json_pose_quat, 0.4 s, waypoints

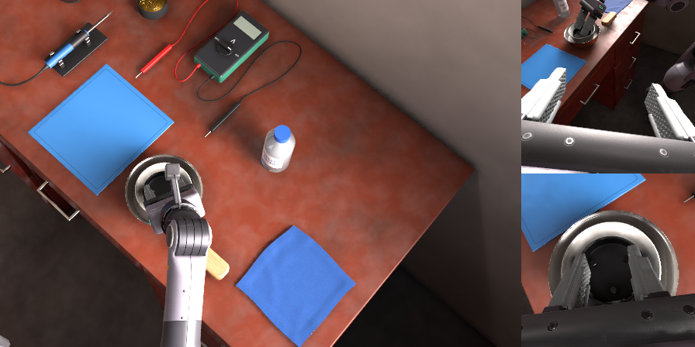R 446 -346 53, 66 24 -72, 35 -94 0, 46. L 425 88 255, -18 -87 -46, -92 31 -22, 94. Camera 40 -419 1238, 34 -9 -94, -6 -100 7
{"right": {"position": [0.446, -0.346, 0.053], "rotation": [0.064, -0.912, -0.163, -0.371], "gripper": 0.046}, "left": {"position": [0.425, 0.088, 0.255], "rotation": [0.359, 0.451, -0.725, 0.376], "gripper": 0.094}}

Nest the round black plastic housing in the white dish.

{"right": {"position": [0.410, -0.359, 0.120], "rotation": [0.067, -0.910, -0.167, -0.372]}}
